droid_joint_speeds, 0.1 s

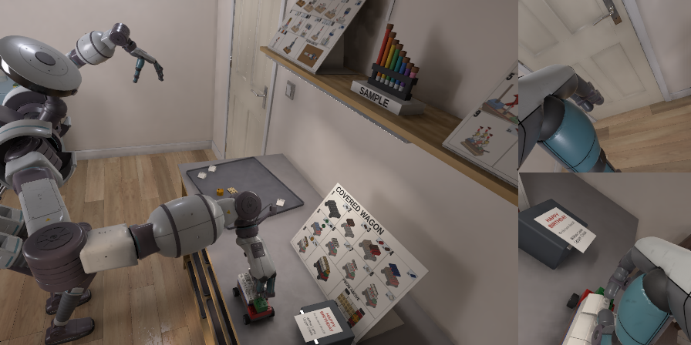R joints 148 86 -110 91 53 -97 98, 624 -807 101, 2 -3 -100, -10 -99 3, 7, tips 24 38 133, 26 77 135, 9 55 79. L joints 137 85 -65 118 83 -93 40, 600 481 329, 0 0 -100, -98 -18 0, 119, tips 21 14 152, 30 -130 154, 6 -130 154. Torso joints 283. Camera 269 -1279 866, 46 71 -53, 87 -47 11

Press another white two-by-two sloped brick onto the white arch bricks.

[-0.02, 0.00, 0.00, 0.00, 0.00, 0.01, 0.01, 1.00, 0.000, 0.000, 0.000, 0.000, 0.000, 0.000, 0.000, 0.000, 0.000, 0.00, 0.00, 0.00, 0.00, 0.00, 0.00, 0.00, 0.00, 0.000, 0.000, 0.000, 0.000, 0.000, 0.000, 0.000, 0.000, 0.000, 0.000]
